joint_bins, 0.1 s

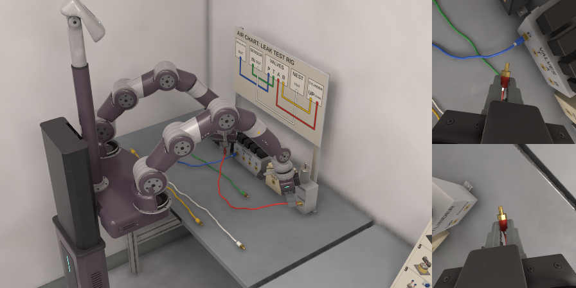R joints 19 39 12 88 -10 27 25, 532 -374 120, 21 -16 -97, -59 -81 1, 13. L joints -25 38 17 80 -21 42 87, 523 33 121, 18 18 -97, 72 -69 0, 13. Torso joints 756. Base. Camera -612 -1555 1438, 47 69 -55, 83 -56 0

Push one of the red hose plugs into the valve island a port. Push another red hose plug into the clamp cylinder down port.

125 129 128 127 128 129 120 0 127 131 126 124 130 127 113 0 128 128 128 128
